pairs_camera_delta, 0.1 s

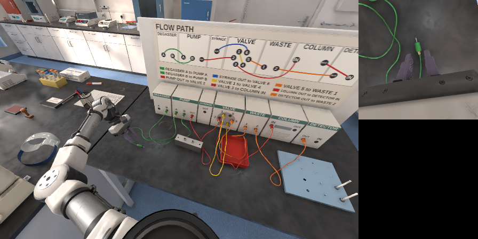R -243 100 762, 47 74 47, -35 65 -68, 26. Base. Head -8 44. Camera 659, 0 -72 -69

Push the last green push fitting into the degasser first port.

position x=+0 y=+0 z=+0 rotation rx=+0.0 ry=-0.2 rz=+0.0 | base forward=+0 left=+0 turn_left=+0.0
